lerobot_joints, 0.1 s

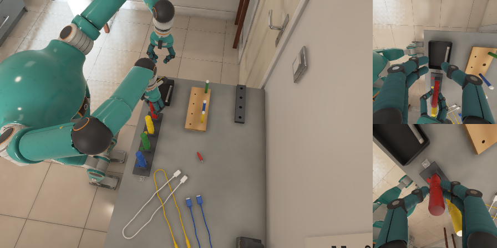R joints 149 36 -98 97 120 -74 119, 435 60 115, 0 0 -100, 82 -57 0, 23, tips 0 -20 145, 12 18 145, -12 21 146. L joints 143 86 -88 110 -59 101 56, 434 249 195, -13 0 -99, 99 0 -13, 24, tips 0 21 145, 12 -20 146, -12 -20 147. Torso joints 330. Base. Camera 639 -433 948, -6 46 -89, 99 15 2
{"right_j1.pos": 149.4, "right_j2.pos": 36.1, "right_j3.pos": -98.0, "right_j4.pos": 96.7, "right_j5.pos": 119.5, "right_j6.pos": -74.4, "right_j7.pos": 119.1, "right_grip.pos": 18, "right_thumb_x.pos": 0.0, "right_thumb_y.pos": -20.0, "right_thumb_z.pos": 144.5, "right_index_x.pos": 11.5, "right_index_y.pos": 18.5, "right_index_z.pos": 145.3, "right_middle_x.pos": -11.5, "right_middle_y.pos": 20.8, "right_middle_z.pos": 146.1, "left_j1.pos": 142.6, "left_j2.pos": 85.8, "left_j3.pos": -88.3, "left_j4.pos": 109.9, "left_j5.pos": -58.6, "left_j6.pos": 100.6, "left_j7.pos": 55.7, "left_grip.pos": 19, "left_thumb_x.pos": 0.0, "left_thumb_y.pos": 21.1, "left_thumb_z.pos": 145.3, "left_index_x.pos": 11.5, "left_index_y.pos": -20.0, "left_index_z.pos": 146.4, "left_middle_x.pos": -11.5, "left_middle_y.pos": -20.4, "left_middle_z.pos": 146.7, "t1.pos": 329.9, "forward.pos": 0.0, "left.pos": 0.0, "turn_left.pos": 0.0}

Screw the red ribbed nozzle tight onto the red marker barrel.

{"right_j1.pos": 146.2, "right_j2.pos": 36.5, "right_j3.pos": -94.0, "right_j4.pos": 97.0, "right_j5.pos": 116.5, "right_j6.pos": -77.2, "right_j7.pos": 93.5, "right_grip.pos": 20, "right_thumb_x.pos": 0.0, "right_thumb_y.pos": -22.0, "right_thumb_z.pos": 144.5, "right_index_x.pos": 11.5, "right_index_y.pos": 19.9, "right_index_z.pos": 145.4, "right_middle_x.pos": -11.5, "right_middle_y.pos": 21.2, "right_middle_z.pos": 146.0, "left_j1.pos": 142.4, "left_j2.pos": 85.7, "left_j3.pos": -88.4, "left_j4.pos": 109.9, "left_j5.pos": -58.7, "left_j6.pos": 100.5, "left_j7.pos": 55.6, "left_grip.pos": 19, "left_thumb_x.pos": 0.0, "left_thumb_y.pos": 21.5, "left_thumb_z.pos": 145.8, "left_index_x.pos": 11.5, "left_index_y.pos": -19.4, "left_index_z.pos": 146.3, "left_middle_x.pos": -11.5, "left_middle_y.pos": -20.3, "left_middle_z.pos": 146.7, "t1.pos": 330.8, "forward.pos": 0.0, "left.pos": 0.1, "turn_left.pos": 0.0}
